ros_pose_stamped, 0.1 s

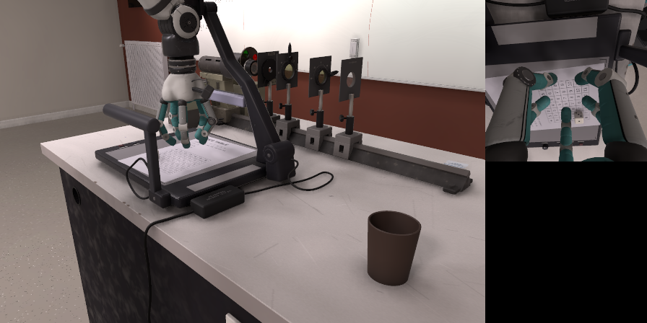R 440 -420 119, 0 -1 -100, 23 97 -1, 54, tips 0 -35 146, 33 -11 146, 21 29 147, -20 28 146, -34 -11 146. Camera -420 -603 379, 94 6 -35, 6 -100 -2
pose: {position: {x: 0.4399, y: -0.4200, z: 0.1189}, orientation: {x: 0.116, y: 0.993, z: -0.003, w: 0.000}}
gripper: {position: 0.0544}
thumb: {thumb_x: 0.0000, thumb_y: -0.0353, thumb_z: 0.1465}
index: {index_x: 0.0332, index_y: -0.0110, index_z: 0.1463}
middle: {middle_x: 0.0207, middle_y: 0.0286, middle_z: 0.1465}
ring: {ring_x: -0.0205, ring_y: 0.0283, ring_z: 0.1463}
little: {little_x: -0.0338, little_y: -0.0108, little_z: 0.1464}

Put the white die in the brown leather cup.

pose: {position: {x: 0.4723, y: -0.3772, z: 0.1146}, orientation: {x: 0.096, y: 0.995, z: -0.001, w: 0.001}}
thumb: {thumb_x: 0.0000, thumb_y: -0.0351, thumb_z: 0.1465}
index: {index_x: 0.0332, index_y: -0.0108, index_z: 0.1462}
middle: {middle_x: 0.0205, middle_y: 0.0282, middle_z: 0.1465}
ring: {ring_x: -0.0202, ring_y: 0.0283, ring_z: 0.1463}
little: {little_x: -0.0336, little_y: -0.0111, little_z: 0.1465}
